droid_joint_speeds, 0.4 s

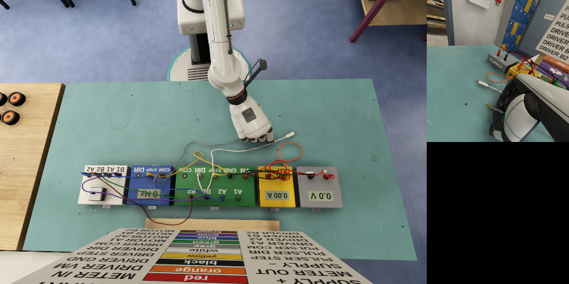R joints -6 32 104 -104 -27 118, 687 186 -1, -10 28 -96, 94 33 0, 4, tips 24 48 154, 26 86 156, 9 62 106, -14 57 94, -30 56 84. Torso joints 495. Base. Camera 984 15 774, -32 -2 -95, 8 100 -5

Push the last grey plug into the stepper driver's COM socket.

[0.00, 0.01, 0.00, 0.02, 0.00, -0.03, 0.99, 0.000, 0.009, 0.002, 0.000, -0.008, 0.003, 0.000, 0.000, 0.000, 0.000, 0.000, 0.000, 0.000, 0.000, 0.000, 0.000, 0.000, 0.000, 0.000]
